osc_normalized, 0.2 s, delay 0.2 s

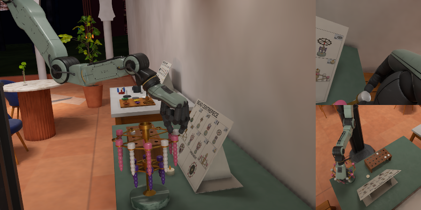R 633 -443 265, 2 -1 -100, 79 -62 3, 7, tips 20 38 148, 21 76 149, 8 53 78, -13 51 69. Camera 400 -1418 594, 17 96 -23, 98 -19 -5

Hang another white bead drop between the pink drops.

[0.000, 0.000, 0.000, 0.000, 0.000, 0.000, 0.93, 0.001, -0.011, 0.002, 0.000, 0.009, 0.005, 0.000, 0.000, 0.000, 0.000, 0.000, 0.000]
